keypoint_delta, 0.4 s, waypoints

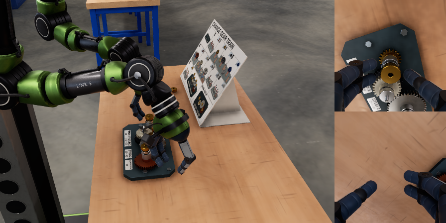R 0 538 614, 0 100 0, -79 0 61, 38, tips 0 -28 145, 12 27 146, -12 27 147. L -75 616 949, 0 100 0, 96 0 -28, 38, tips 0 28 145, 12 -27 147, -12 -28 147. Base. Camera 698, -1 53 85, 100 2 0

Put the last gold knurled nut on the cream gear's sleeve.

R496501512504500500494500501t500500500i500500500m500500500 L499479501506501503495501495t500502500i500498500m500498500 B500500500
